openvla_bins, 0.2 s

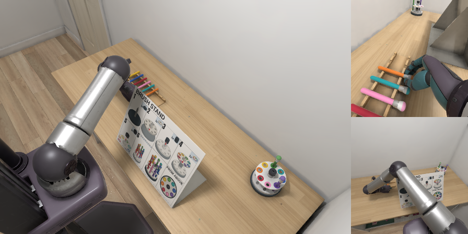R -178 -105 1313, 34 27 90, 63 64 -43, 11, tips 15 34 124, 24 59 125, 6 60 125, -10 40 63, -21 40 56. Base. Camera 1836, 0 -62 -79

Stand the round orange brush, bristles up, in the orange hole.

130 121 118 125 128 128 0 128 128 128 128 128 128 128 128 128 128 128 127 128 128 128 128 128 128
